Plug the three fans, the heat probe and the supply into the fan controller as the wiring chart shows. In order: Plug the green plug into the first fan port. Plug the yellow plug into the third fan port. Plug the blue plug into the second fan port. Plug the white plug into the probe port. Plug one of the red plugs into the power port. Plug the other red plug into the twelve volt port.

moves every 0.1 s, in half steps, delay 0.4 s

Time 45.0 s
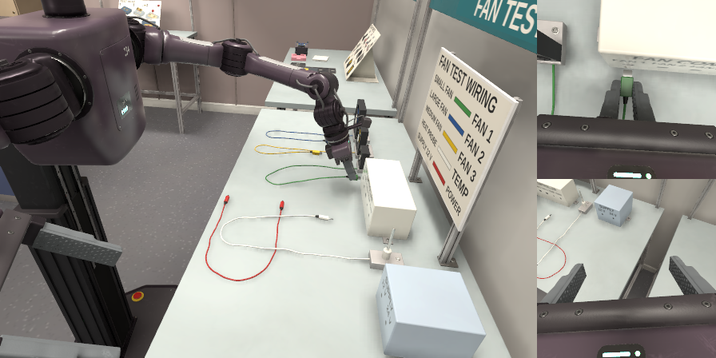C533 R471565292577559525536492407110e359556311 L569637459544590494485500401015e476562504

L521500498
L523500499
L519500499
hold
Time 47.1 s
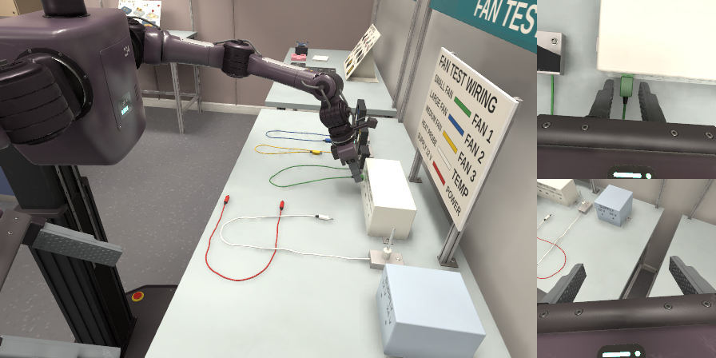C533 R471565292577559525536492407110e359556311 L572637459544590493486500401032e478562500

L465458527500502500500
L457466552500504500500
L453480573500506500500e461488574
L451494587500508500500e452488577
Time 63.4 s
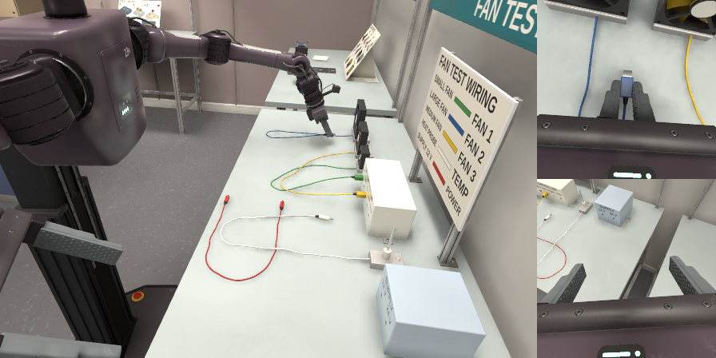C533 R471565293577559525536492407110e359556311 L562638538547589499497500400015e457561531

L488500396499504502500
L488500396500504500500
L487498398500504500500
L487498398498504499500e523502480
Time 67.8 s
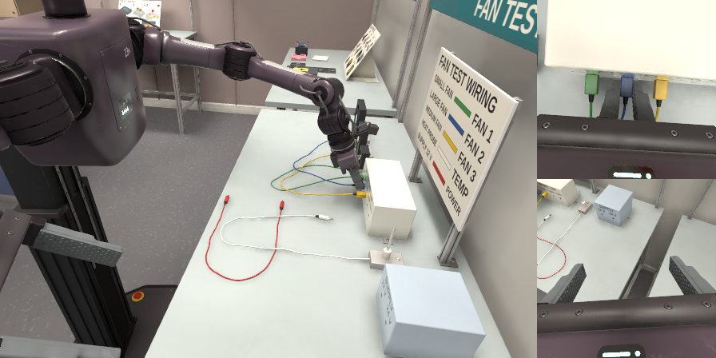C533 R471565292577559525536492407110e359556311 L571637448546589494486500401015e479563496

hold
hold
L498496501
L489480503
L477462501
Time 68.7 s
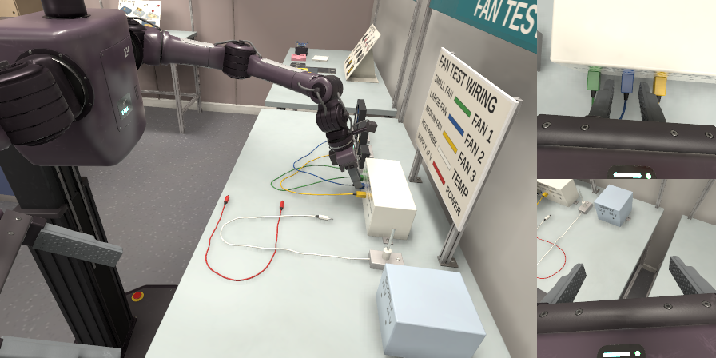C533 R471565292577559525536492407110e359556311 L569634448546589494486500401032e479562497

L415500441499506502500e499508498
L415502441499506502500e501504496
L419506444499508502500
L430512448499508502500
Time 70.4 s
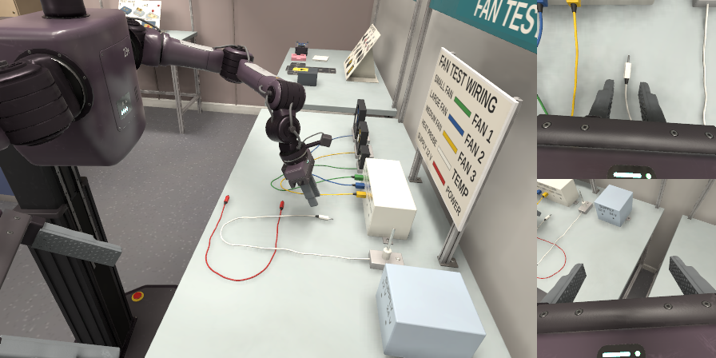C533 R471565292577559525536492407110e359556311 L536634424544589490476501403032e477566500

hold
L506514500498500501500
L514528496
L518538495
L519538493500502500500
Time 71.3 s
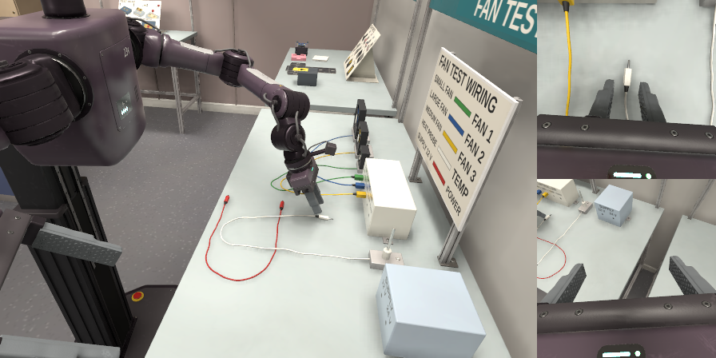C533 R471565292577559525536492407110e359556311 L539641423543590489476500403032e477568498

hold
hold
hold
L498498501498500499468
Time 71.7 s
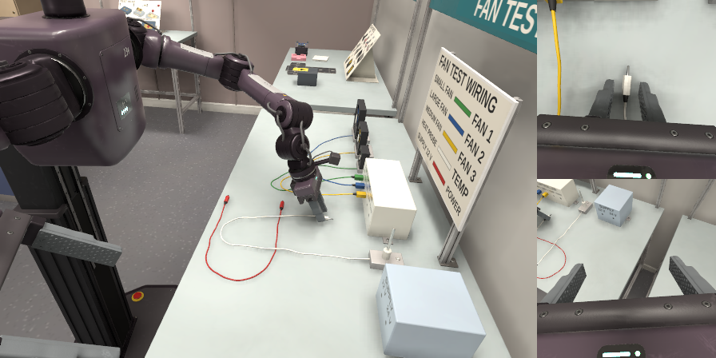C533 R471565292577559525536492407110e359556311 L542646422543590489475500403032e477571496

hold
L498500501500500500500
hold
hold
L499498504
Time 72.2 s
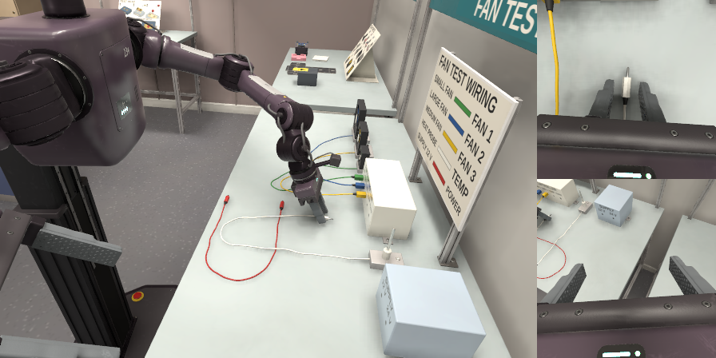C533 R471565292577559525536492407110e359556311 L542647422543590488475499403032e477571496

L499494504
L498476501
L499456502e506478500
L507444511500496500500e508470500
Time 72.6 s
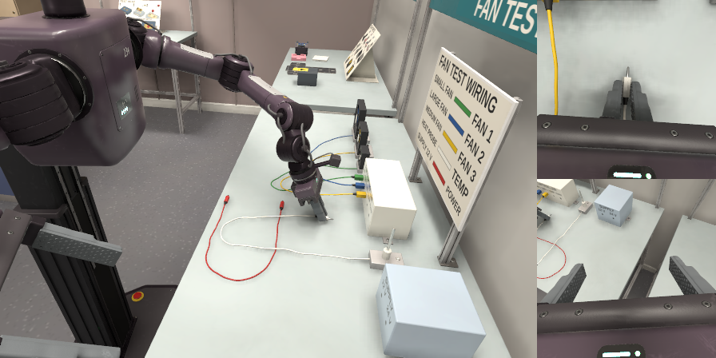C533 R471565292577559525536492407110e359556311 L542647422543590488475499403011e477571496

L519444520500490500500
L536470526501486498500
L548496527502484499500
L550508515
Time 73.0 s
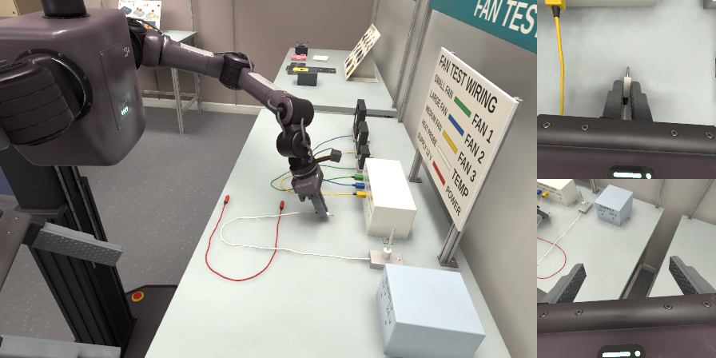C533 R471565292577559525536492407110e359556311 L542642422543590488475499403011e477569496

L546508501
L537504496
L526500497
L513498500
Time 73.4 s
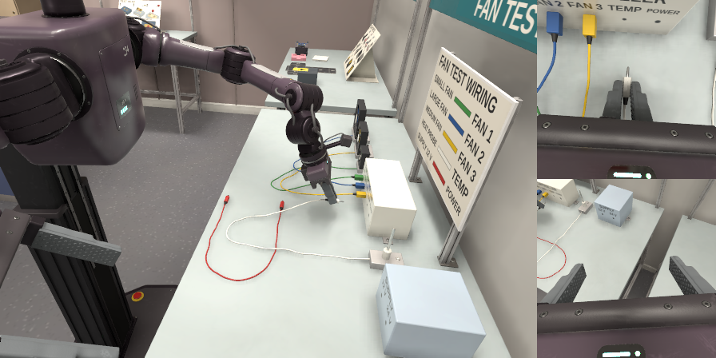C533 R471565292577559525536492407110e359556311 L550636427544590493485500401011e479565494

L504498501
L499498502498500499500
hold
hold
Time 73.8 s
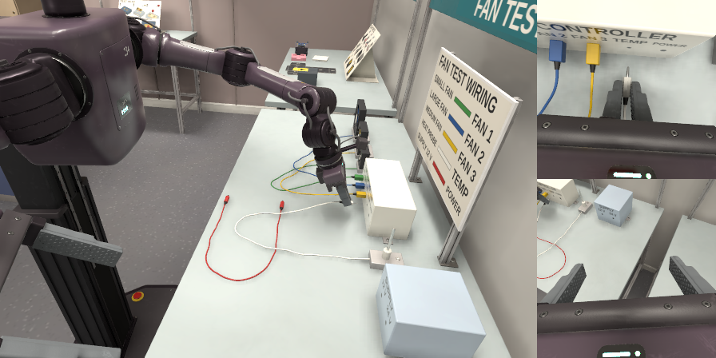C533 R471565292577559525536492407110e359556311 L559637426544590494485500401011e480565488

L504498501
L513500500
L515498498
L515498500
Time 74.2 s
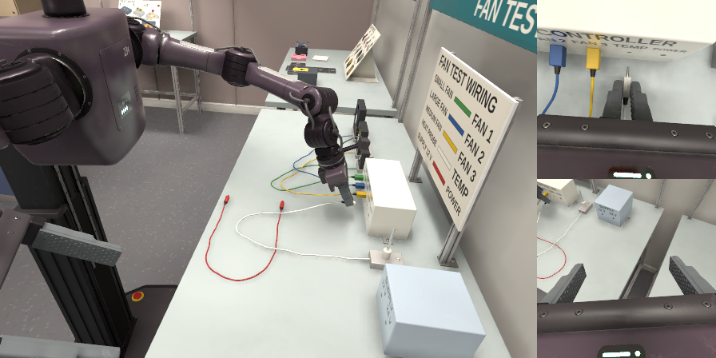C533 R471565292577559525536492407110e359556311 L560637426544589493485500401011e480565488

L515498500
L513498500
L510498501
L511498499
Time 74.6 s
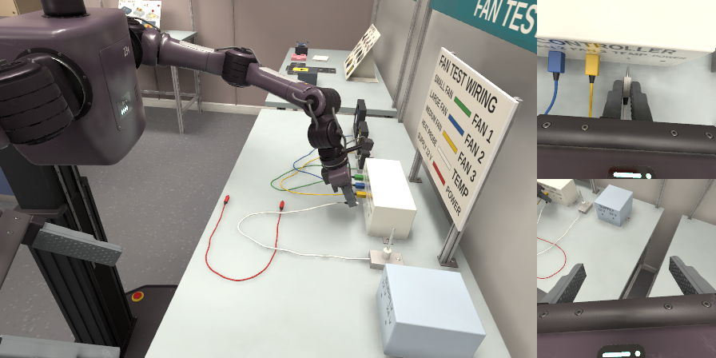C533 R471565292577559525536492407110e359556311 L562637426544589493485500401011e481565486

L515498498
L519498499
L519498499
L521498498
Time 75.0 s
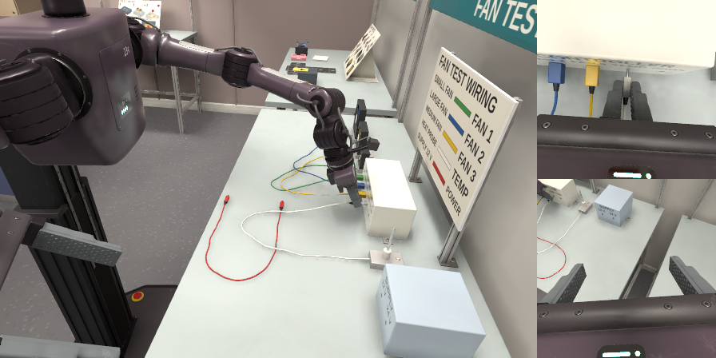C533 R471565292577559525536492407110e359556311 L565637426544589493485500401011e481564483

L519498499
L515498500499498496500
hold
hold
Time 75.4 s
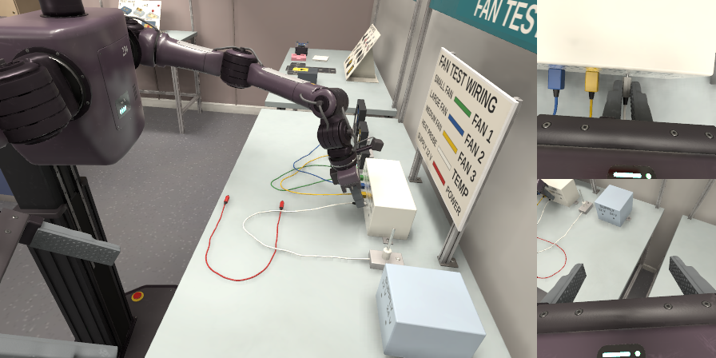C533 R470565292577559525536492407110e359556311 L567637425543590493485500401011e482563479

L504498501
L495498503
L493498502
hold
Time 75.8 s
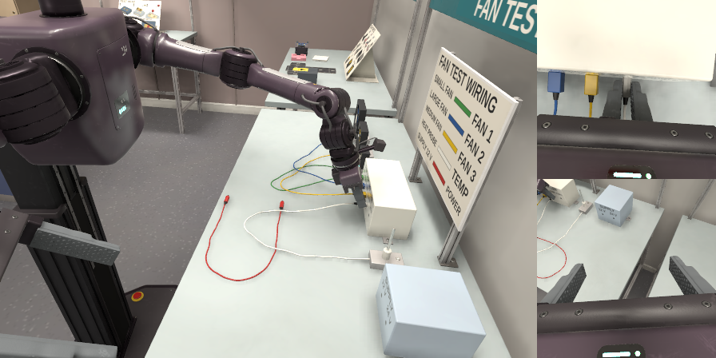C533 R470565292577559525536492407110e359556311 L568637425543590494486500401011e482563476

hold
hold
L496498501500500500521
hold
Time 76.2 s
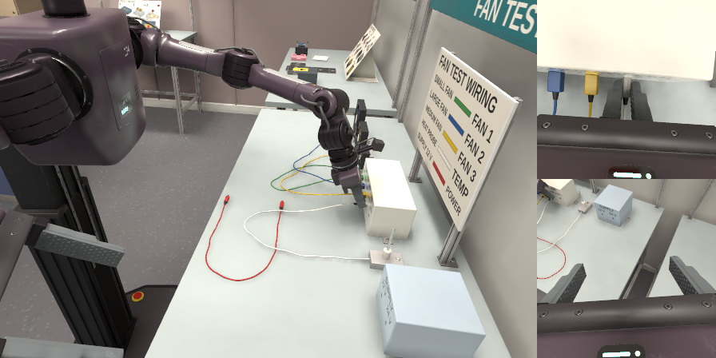C533 R471565292577559525536492407110e359556311 L568637425544589494486500401011e482564480

hold
hold
hold
hold
hold
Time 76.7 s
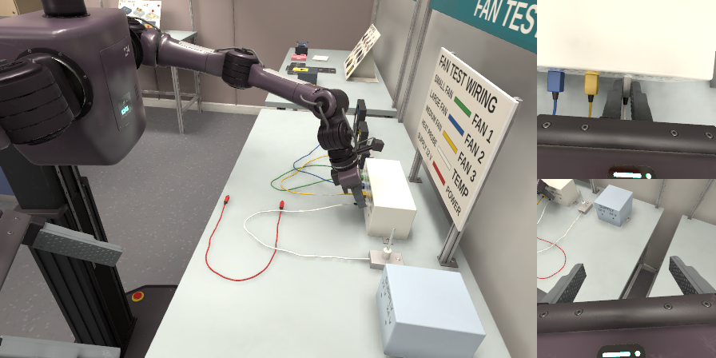C533 R471565292577559525536492407110e359556312 L568637425545589494486500401011e482564480

hold
hold
hold
R506508523509504505460 L486476504e503484511
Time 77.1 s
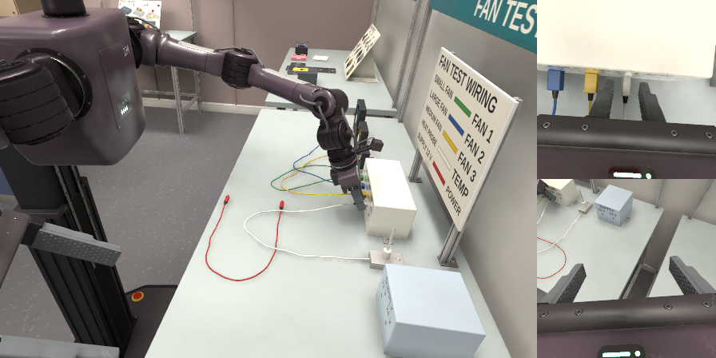C533 R471565292577559525536492407110e359556312 L567637425544589494486500401032e482564480

R518522545517508512460 L476456510
R531536570528512519460 L472448525
R540546589536518526500 L468450545
R543550601539520531460 L470456570
R542552605538522532460e550502461 L473464590
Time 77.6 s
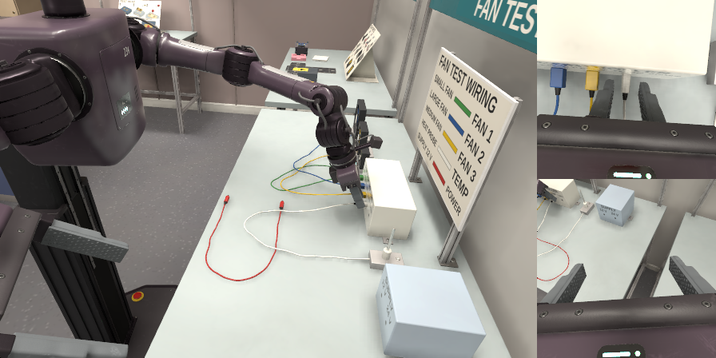C533 R472567295576560526534498406110e359556311 L566634425545589494486500401032e482562481

R542552605536524532460e556502459 L474470599
R538552603536526534469e566490455 L474472601
R536554603535528538500e579484453 L474470599
R536554603532528539500 L472468598
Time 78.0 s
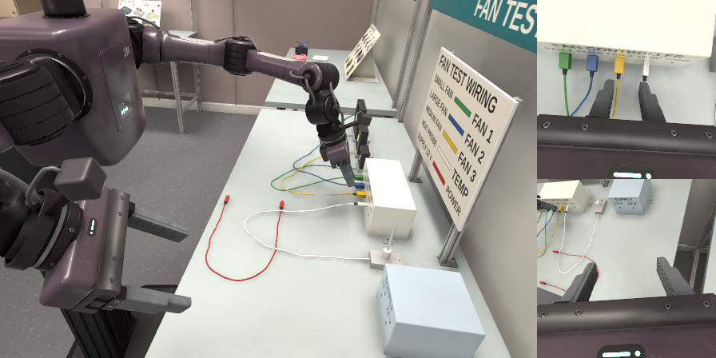C533 R481578315566567534518529406070e365558306 L560624437545589494486500401032e480559495

R535552605528530538500 L475470597
R533552606526532539500 L476474593
R531552605523532540500 L479480575
R531552605523534540500 L487486550
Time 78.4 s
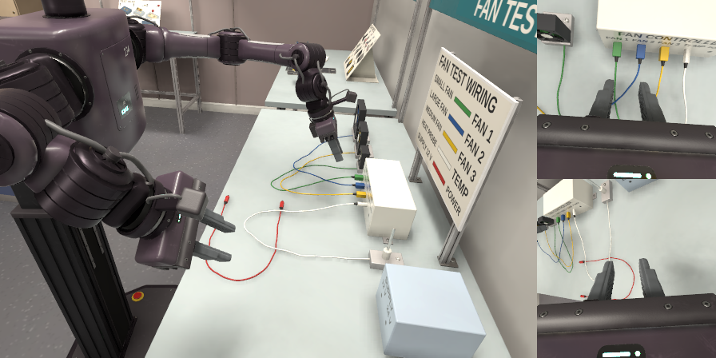C533 R491590338554574540489554417032e379557297 L554618459545589494486500401032e473557514

R529552605519536539500 L492492525
R527552604517536541500
R526550606515538540500e653484540
R524550606511538539500e646486555
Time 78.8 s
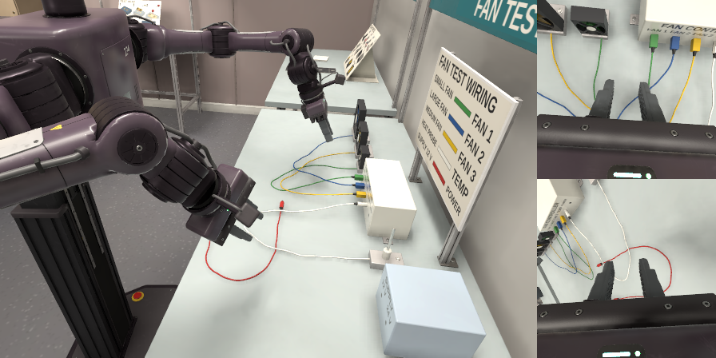C533 R499602361541580544453560435032e405550289 L550612477545589494486500401032e463555527

R522548607509538538500e639498573 L498498501
R521548609507540538500 Le502494499
R519548610505542537500
R516548607504542535500
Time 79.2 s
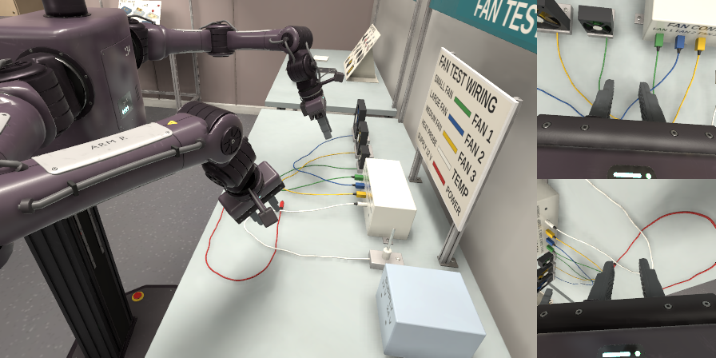C533 R505614384527585545421546460032e438545292 L550612478544589494486500401032e461555529

R514546605503540532500
R512540598502538528500
R508530576502530521500
R504520549502520515500
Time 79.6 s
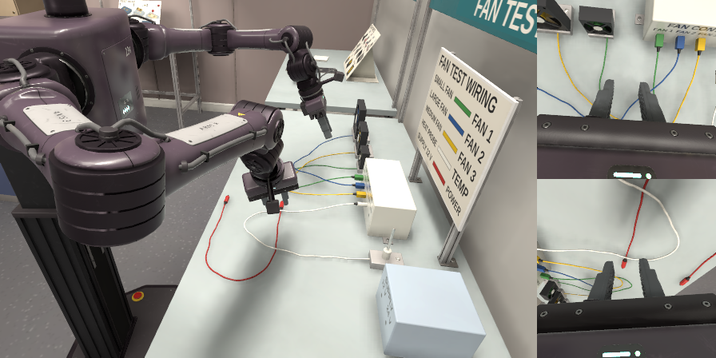C533 R510625409515589543403521489032e466546310 L550612479545589494486500401032e461554529

R502508521500510506500
hold
hold
R499498498
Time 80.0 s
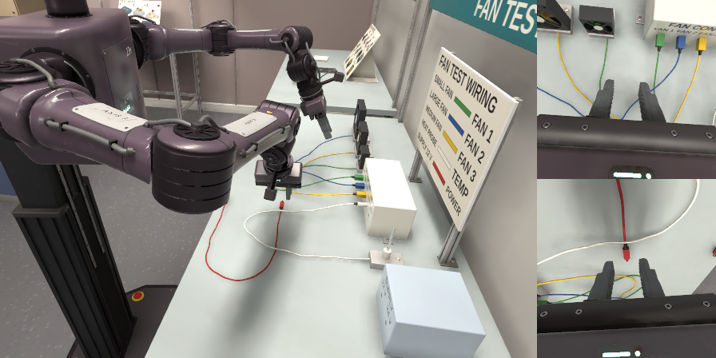C533 R513634428507591541401502514032e480553330 L550612479544589494486500401032e461554529

hold
hold
hold
R497498497 L497498495
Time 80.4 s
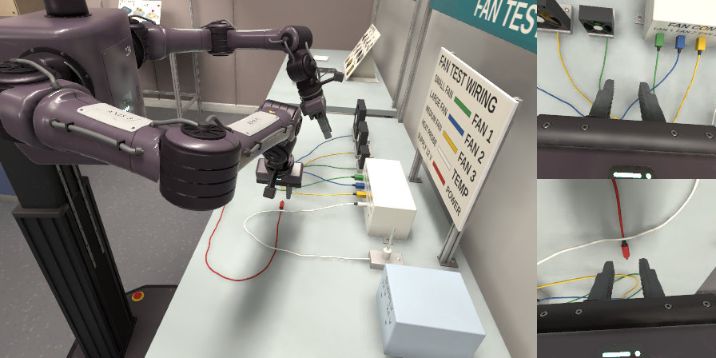C533 R513634429507591540401500517032e481554334 L549612479545589494486500401032e461554529

hold
hold
hold
R499514504502498501500
R501528511502496501500
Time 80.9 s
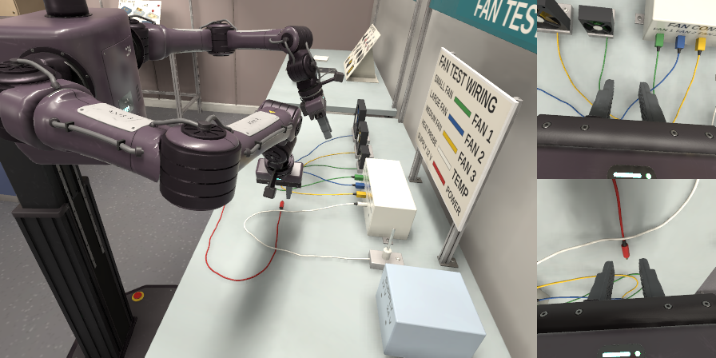C533 R513634429507591540401500517032e481554334 L550612478544589494486500401032e461554529

R504538516500496500500
R503540518500496500500e508514528
R500532513502496501500
R500522508 L496498499
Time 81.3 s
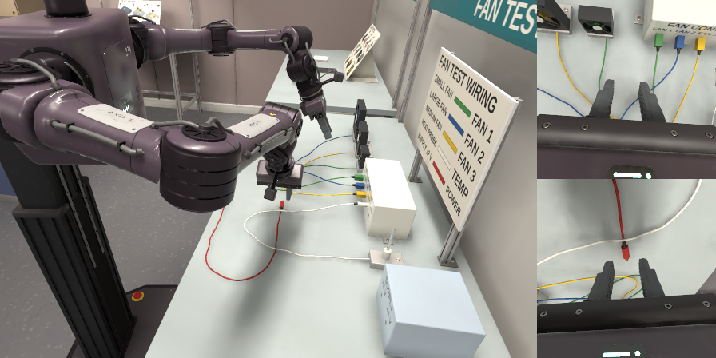C533 R513637430506591541401500516032e481555334 L550612478545589494486500401032e461554529

R498518506
R498514506
R499508502
hold
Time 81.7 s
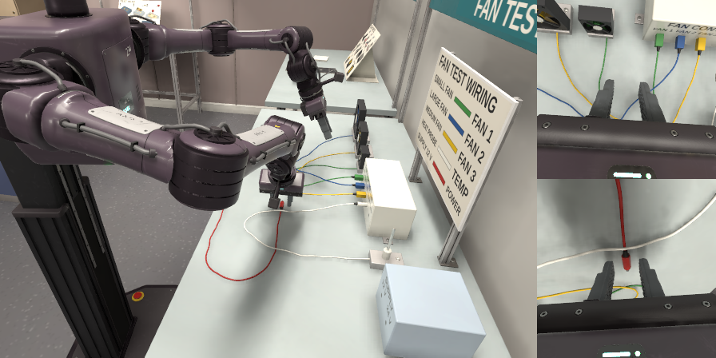C533 R514644434505591542401499513032e482558339 L550612478544589494486500401032e461554529

hold
hold
hold
hold
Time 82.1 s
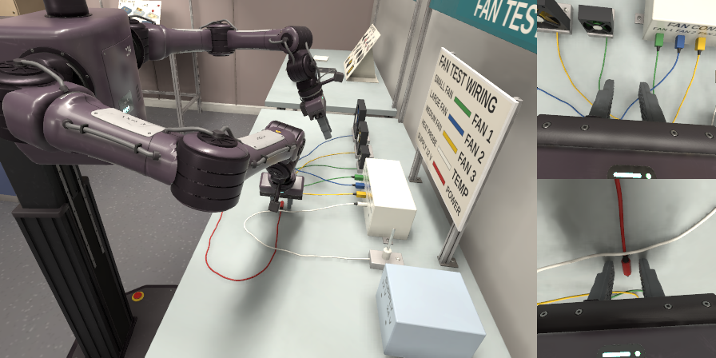C533 R514647435505591542401499513032e483560340 L549612478544589494486500401032e461554529

hold
R496496499
hold
hold
hold
R499500498500500500468
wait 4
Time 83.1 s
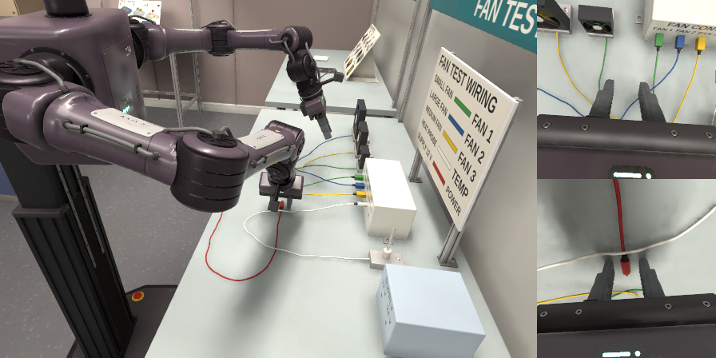C533 R514647435505591542401499513032e483560340 L549612478544589494486500401032e461554529

R498498499
R498488506
R499470516
R506454523
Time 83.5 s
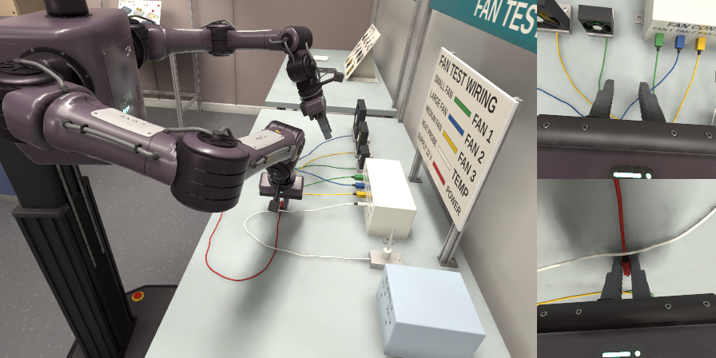C533 R514647435505591542401499513011e483560340 L549612478544589494486500401032e461554529

R516446522500502500500
R524454509500516500500
R526472497501538498500
R526488483498550499500e498500493
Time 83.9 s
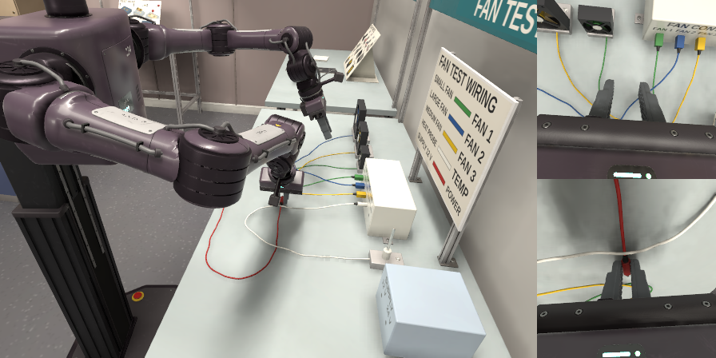C533 R514643437505591542401499513010e483559341 L550612478544589494486500401032e461554529

R532492476500554500500e500500500
R538494472500556500500
R539496468498556499500
R539496468498556499500
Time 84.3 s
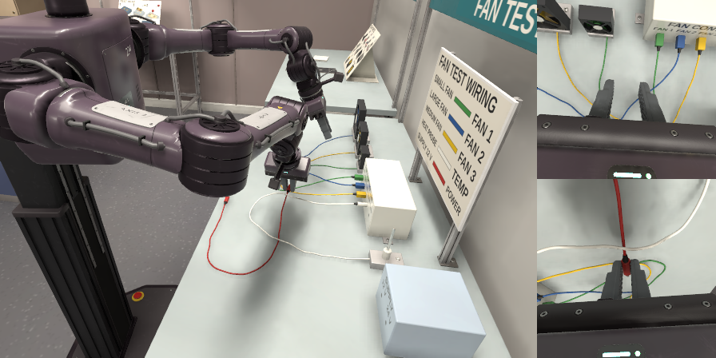C533 R520635439513591540405500532010e484557343 L550612479544589494486500401032e461554529

R539494468501554498500
R537494467501554498500
R538494465500556500500e506500523
R535496467500556500500e508496530
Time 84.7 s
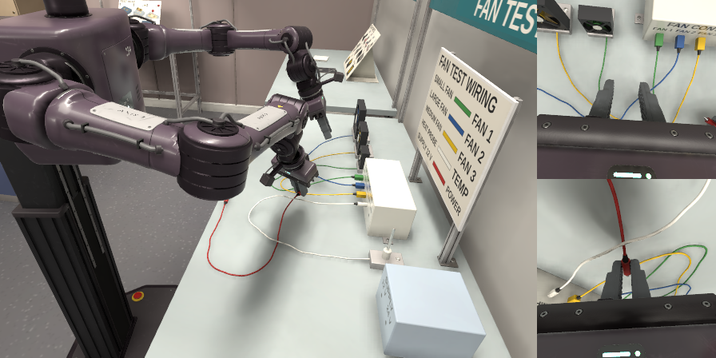C533 R528634433528591530427500568010e484557342 L549612478544589494486500401032e461554529

R535494467498554499500
R535494467498554499500
R533494468500556500500
R531500472500548500500
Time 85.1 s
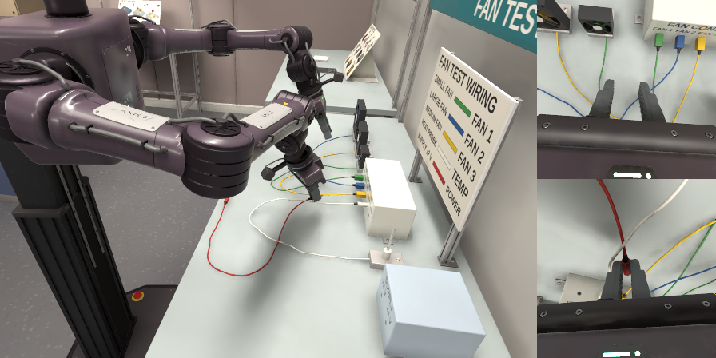C533 R537633426538591516462500592010e485558345 L549612478544589494486500401032e461554529

R535508475498532499500
R537516480498518499500
R539520487501506498500
R538516491
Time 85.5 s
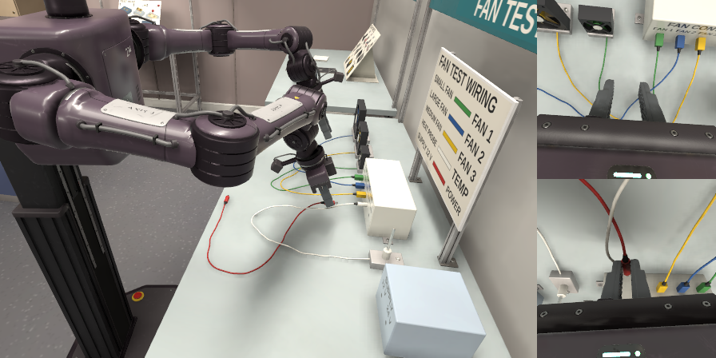C533 R545633419541591499502500600010e486558352 L549612478544589494486500401032e461554529

R534508491
R522500496
R509498498
hold
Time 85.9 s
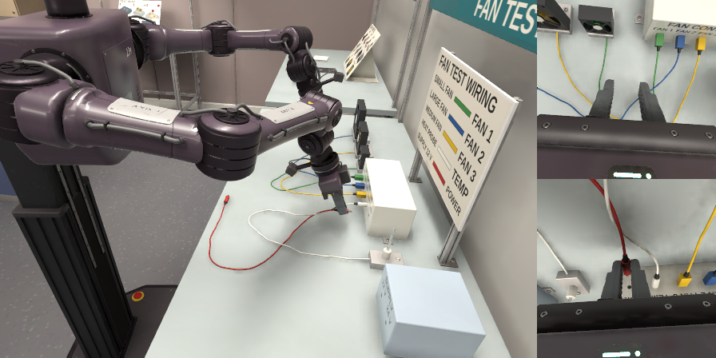C533 R554637416541591493514501599010e486559358 L550612478544589494486500401032e461554529

hold
hold
hold
R506496495
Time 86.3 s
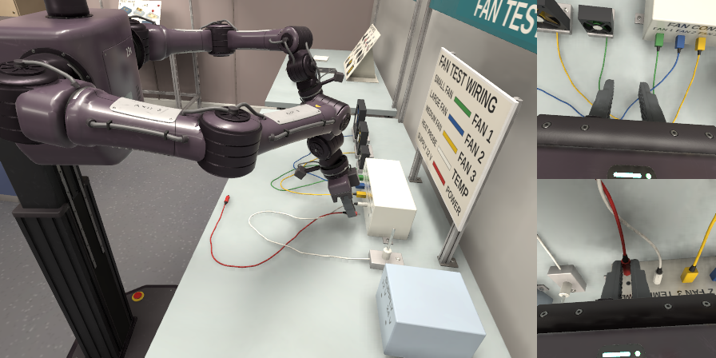C533 R559637415541591494513501599010e487560360 L549612478545589494486500401032e461554529

R514496494
R518496495
R516498496
R513498498
R512498495
R510498495
